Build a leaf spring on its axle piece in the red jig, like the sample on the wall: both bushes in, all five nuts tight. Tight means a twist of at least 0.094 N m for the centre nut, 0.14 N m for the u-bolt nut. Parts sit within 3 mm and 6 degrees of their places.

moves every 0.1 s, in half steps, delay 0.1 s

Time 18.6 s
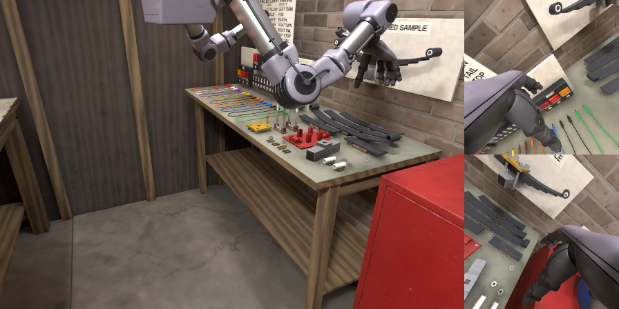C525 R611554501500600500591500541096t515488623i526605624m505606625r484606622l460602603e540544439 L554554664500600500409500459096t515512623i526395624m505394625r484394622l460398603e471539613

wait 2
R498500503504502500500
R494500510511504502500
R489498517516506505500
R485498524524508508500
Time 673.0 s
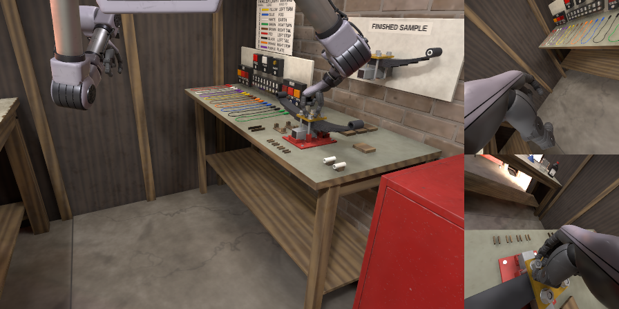C525 R578595550499600500408499540015t515527624i522560626m505553626r489540566l473538559e579529469 L389555554500600500500500400038t515490615i524418617m505457574r489460566l473462559e394551463

Rt502520495i499488496m500493495r500500497l500500498
Rt503530488i499482493m500488491
Rm500488493r500500497l500500497
Rt504526490i498481493m500491496r500500497
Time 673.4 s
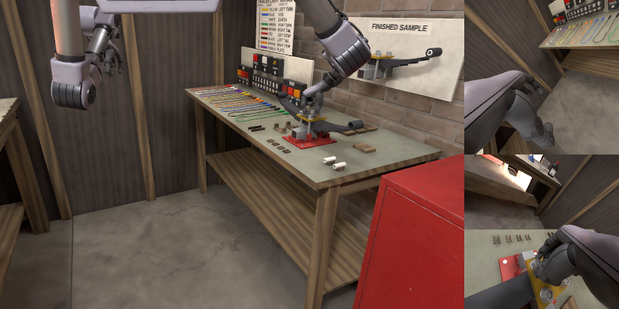C525 R578595550500600500408499540005t514533623i521559626m505546621r489540563l473538558e579529469 L389555555500600500500500400038t515490615i524418617m505457574r489460566l473462559e394551463

Rt505525490i498479492m500496499l500500498
Rt505518494i499482494m500500501r500500497l500500498
Rr500501497l500500498
Rt505519493i499482493l500500498
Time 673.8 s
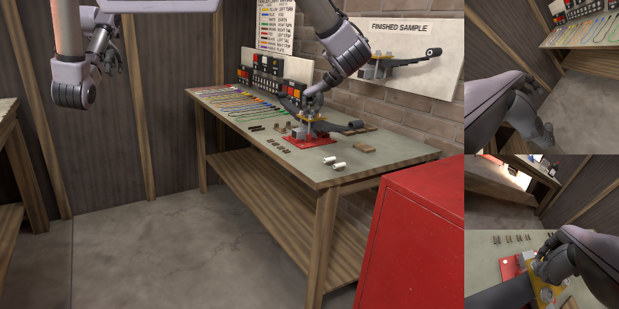C525 R578595550499600500408499540003t514533623i521559626m505543620r489540559l473538555e579528469 L389555554500600500500500400038t515490615i524418617m505457574r489460566l473462559e394551463

Rt505523492i498479492m500497499r500501497l500501498
R498502499500512500500
R498502499500526500500
R501502498500532500500t505525491i498479492m500497499r500501499l500501498
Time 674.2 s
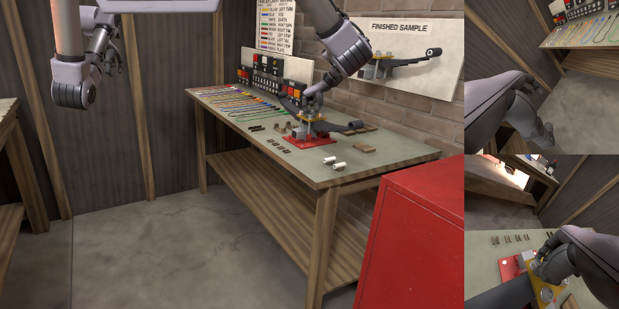C525 R578594550499600500412499547002t514533624i521558627m505542620r488541557l473539553e580528466 L389555555500600500500500400038t515490615i524418617m505457574r489460566l473462559e394551463

R501502498500534500500t506528489i498477491m500496498
R502502497501532498500t507532486i498476489m500494497r500501499
R501502498501534498500t507533485i498474488m500494496l500501499
R501502498500534500500r500501500
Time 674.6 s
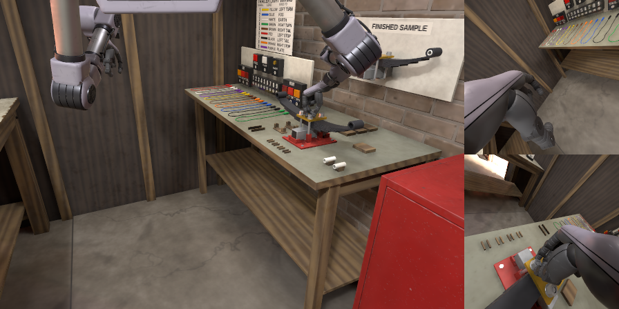C525 R579594550500600501425499566001t513533624i521558627m505541620r488543556l472540551e582527460 L389555555500600500500500400038t515490615i524418617m505457574r489460566l473462559e394551463

R501504498500534500500t508533485
R501504498498534499500
R501504498500532500500
R501504498500524500500
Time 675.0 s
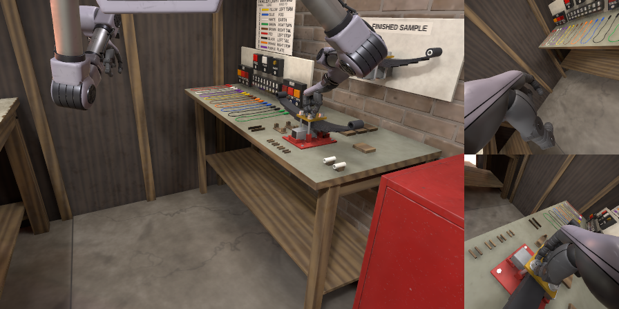C525 R579594550500600500440500580001t513533624i521558627m505540620r488543556l472540551e582527455 L389555555500600500500500400038t515490615i524418617m505457574r489460566l473462559e394551463

R502504497500516500500
R501504498500512500500
R501504498498512499500
R501504498499512497500
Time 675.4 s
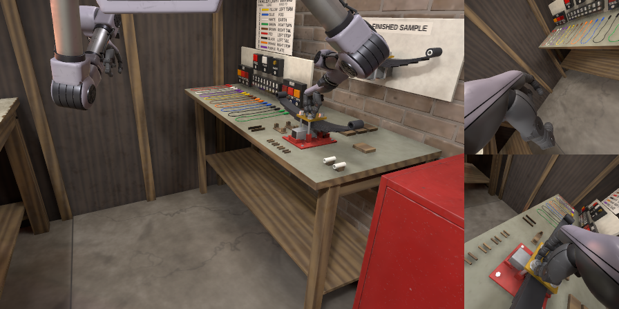C525 R579594550499600500450499586001t513533624i521558627m505540620r488543556l472540551e582527452 L389555554500600500500500400038t515490615i524418617m505457574r489460566l473462559e394551463

R501504498501512498500
R502504497500514500500
R501504498498514499500t509533485
R501504498498512499500
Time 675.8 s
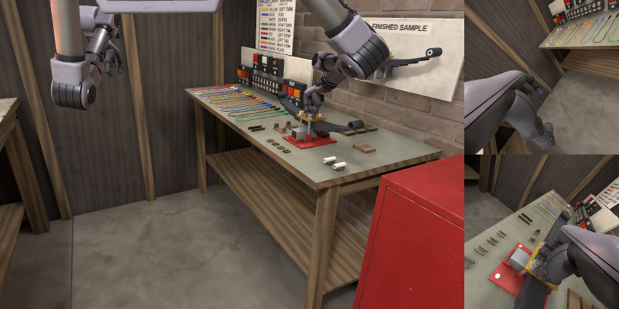C525 R579594550500600501457499590001t513533624i521558627m505540620r488543556l472540551e581527451 L389555555500600500500500400038t515490615i524418617m505457574r489460566l473462559e394551463

R501504498500512500500
R501504498500512500500t510533485m500496498
R501504498500512500500
R501504498498512499500
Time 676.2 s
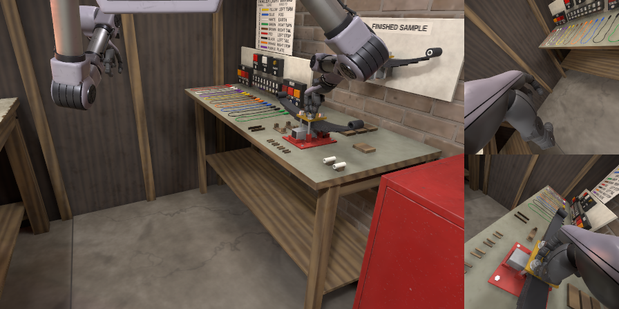C525 R579594550500600501464499593001t514533624i521558627m505540620r488543556l472540551e580528449 L389555555500600500500500400038t515490615i524418617m505457574r489460566l473462559e394551463

R500500500500498500500
hold
hold
Rt510533485m500495496
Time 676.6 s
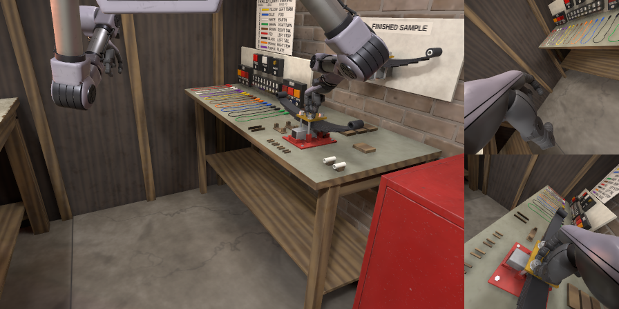C525 R579594550499600501463499593002t514533624i521558627m505540620r488543556l472540551e581528449 L389555554500600500500500400038t515490615i524418617m505457574r489460566l473462559e394551463

hold
Rt508527489i498478491m500496497
Rt503511497i499491497m500499499
Rt500499500i500501500m500501500
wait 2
Rt501500500i500500499m500502501
Rt500498500i500502500m500504501
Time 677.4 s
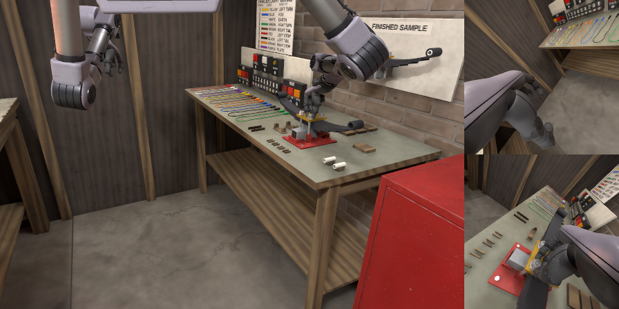C525 R579594550500600501463499593005t513531624i522561627m505541620r488543556l472540551e581528449 L389555554500600500500500400038t515490615i524418617m505457574r489460566l473462559e394551463

Rt501495500i501507499m500512503r500499502l500499502
Rt501491500i501509499m500523504r500499505l500499504
Rt501494500i501506499m500523504r500499505l500499505
Rt501498500i500501499m500525502r500499505l500499505
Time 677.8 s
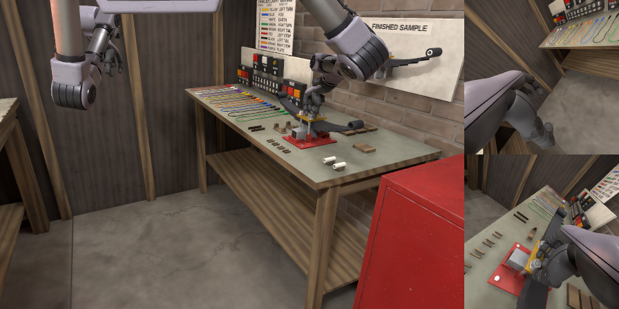C525 R579594550499600501463499593027t515523624i522569626m505561623r488542560l473539554e580528449 L389555554500600500500500400038t515490615i524418617m505457574r489460566l473462559e394551463

Rt500502500m500509502r500499505l500499504
Rt500503500m500500501r500499504l500499504
Rt500503500i500499500r500499503
Rm500496500
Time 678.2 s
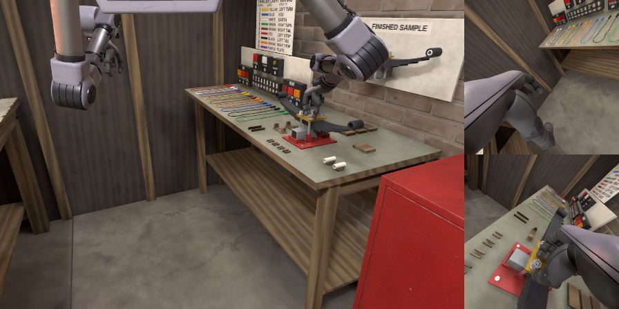C525 R579594550500600501463499593028t515525624i522567625m505569625r489541565l473538559e580528449 L389555554500600500500500400038t515490615i524418617m505457574r489460566l473462559e394551463

hold
Rt500501500
R502498501500502500500
R503480514500508500500
R509460531500518500500t500499500i500501500m500501500
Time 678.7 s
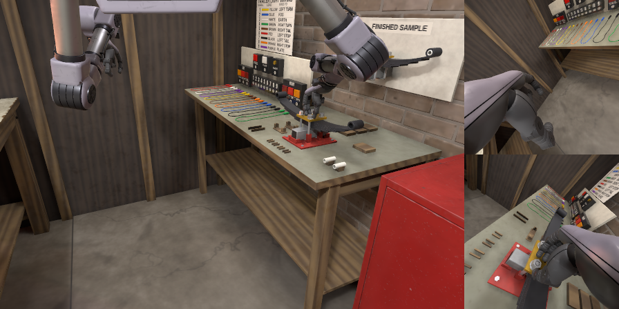C525 R579593551499600501465499594025t515527624i522567625m505566625r489540566l473538559e581528450 L389555554500600500500500400038t515490615i524418617m505457574r489460566l473462559e394551463

R524454567498542499500
R539464593498562499500
R532492581498554499500
R517518544498532499500
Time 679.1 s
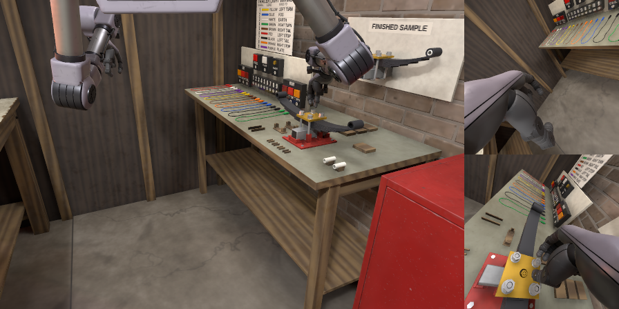C525 R585586566499600500498500600027t515526624i522568625m505567625r489540566l473538560e573534462 L389555555500600500500500400038t515490615i524418617m505457574r489460566l473462559e394551463

R507526516
R501516506501504498500
R502504501
R501502498
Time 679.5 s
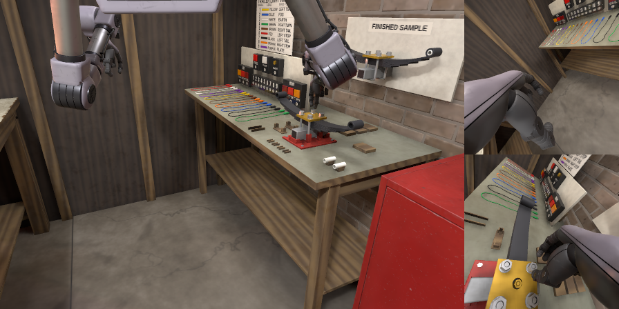C525 R586590568500600500505500600027t515526624i522568625m505567625r489540566l473538560e570537465 L389555554500600500500500400038t515490615i524418617m505457574r489460566l473462559e394551463

hold
hold
hold
R501506498500476500500
R501514498500456500500
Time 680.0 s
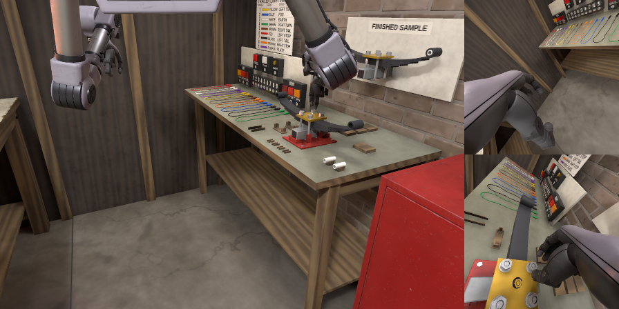C525 R586590568500600500499500600027t515526624i522568625m505567625r489540566l473538560e570536465 L389555554500600500500500400038t515490615i524418617m505457574r489460566l473462559e394551463

R503520499500462500500
R501526498502478501500t500502500i500498500m500499500
R499520497t500505500i500495500m500496500
hold
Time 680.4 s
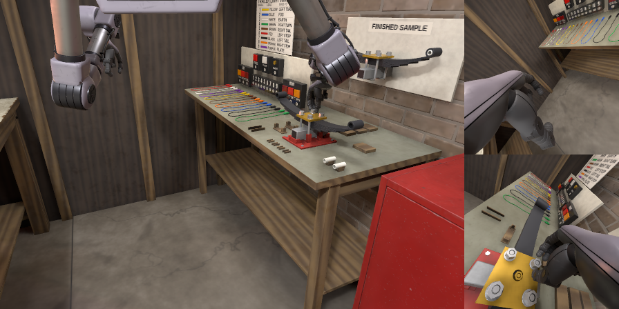C525 R586595568500600500480500598024t515528624i522566625m505566625r489540566l473538560e572535467 L389555554500600500500500400038t515490615i524418617m505457574r489460566l473462559e394551463

R499500502500500500500t500504500i499495500m500495500
R500500500t500504500i499495500m500495500
Rt500504500i499494500m500495500
Rt500504500i500499500m500495500
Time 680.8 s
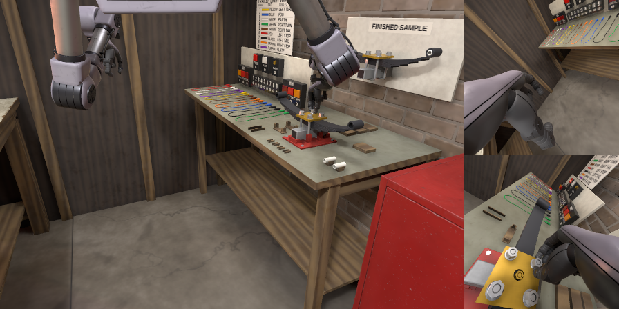C525 R586595568500600500479500598014t515532624i522561626m505561625r489540566l473538560e572535467 L389555555500600500500500400038t515490615i524418617m505457574r489460566l473462559e394551463

Rt500499500m500495500
Rm500495500
Rm500495500
Rm500495500
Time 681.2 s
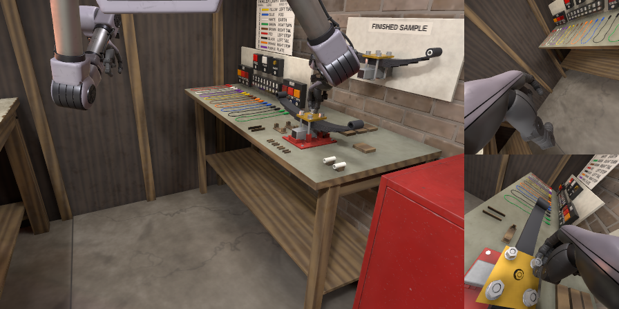C525 R586595568500600500480500598012t515532625i522562626m505554625r489540566l473538560e572535467 L389555555500600500500500400038t515490615i524418617m505457574r489460566l473462559e394551463

Rt501508498i500494498m500498498
R500500500t502521493i499488496m500493495r500500498l500500498
R500500500500502500500t502523492i499487496m500492495r500500497
R500498500500512500500t502522492i499486495l500500497
R500498500500524500500t503522491i499485494r500500497
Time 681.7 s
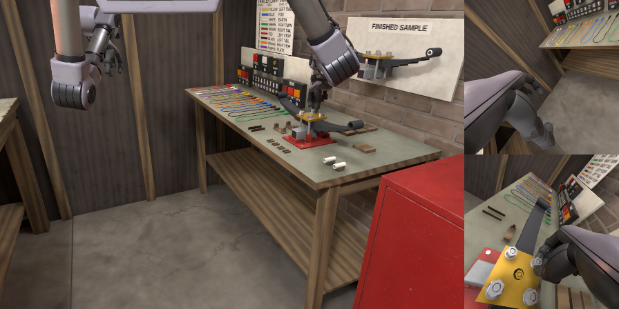C525 R587595568500600500480500598006t515535624i522561626m505550623r489540564l473538558e572535467 L389555554500600500500500400038t515490615i524418617m505457574r489460566l473462559e394551463

R499500502500530500500t504525489i498482493r500500497l500500498
R500500500500532500500t505528487i498480492l500500498
R500500500500534500500t506531485i498478491m500497498r500500497l500500498
R499500502501534498500l500500498
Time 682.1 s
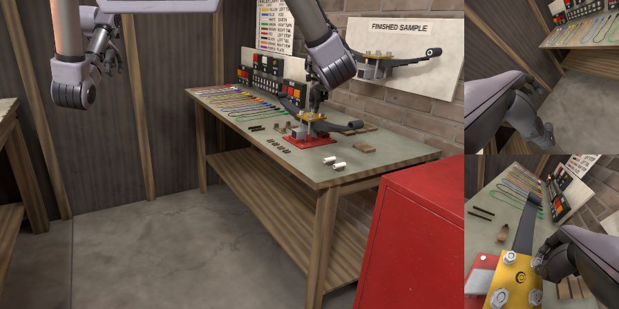C525 R587595567499600500499500600002t513537623i522561626m505546621r489540561l473538556e569537465 L389555554500600500500500400038t515490615i524418617m505457574r489460566l473462559e394551463

R501500503501532498500t507528487m500497499r500501497l500501498
R502500501498532499500t509531485i498476490l500501498
R502500501498532499500r500501498l500501498
R500500500498534499500r500501499l500501498
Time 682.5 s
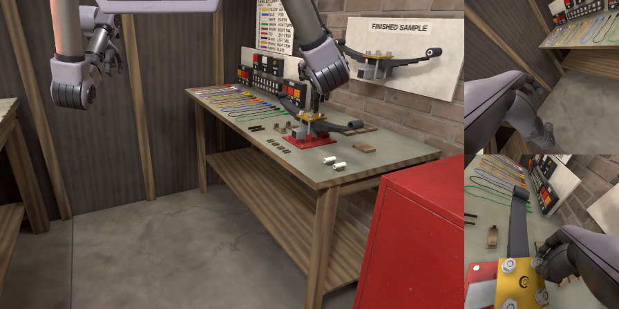C525 R586595567500600500525500597000t512537623i522561626m505545621r488541557l473539553e563541464 L389555554500600500500500400038t515490615i524418617m505457574r489460566l473462559e394551463

R500500500500534500500t510532484m500499500r500501499
R502500501500532500500
R502500501498532499500
R501500503498532499500i498475489
